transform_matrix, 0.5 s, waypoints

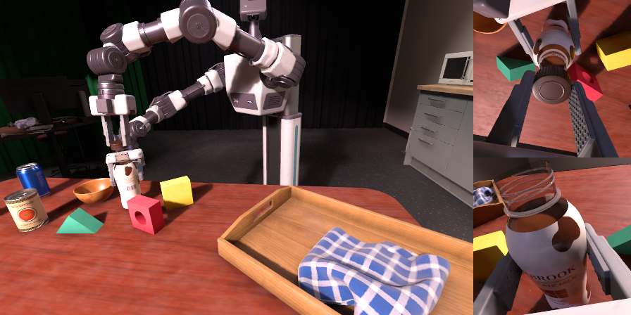R 662 118 98, 18 96 -23, 98 -19 0, 65. L 659 105 201, 11 11 -99, -73 69 0, 40. Camera 719 794 373, -52 -77 -35, -82 58 -5
right matrix: 0.039 0.982 0.184 0.662 0.225 -0.188 0.956 0.118 0.974 0.004 -0.228 0.098; gripper: 0.065
left matrix: -0.677 -0.727 0.111 0.659 -0.719 0.686 0.112 0.105 -0.157 -0.004 -0.988 0.201; gripper: 0.040

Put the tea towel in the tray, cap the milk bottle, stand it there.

right matrix: 0.037 0.982 0.185 0.661 0.226 -0.188 0.956 0.118 0.973 0.007 -0.229 0.098; gripper: 0.042
left matrix: -0.678 -0.727 0.111 0.659 -0.718 0.687 0.112 0.105 -0.157 -0.004 -0.988 0.201; gripper: 0.021
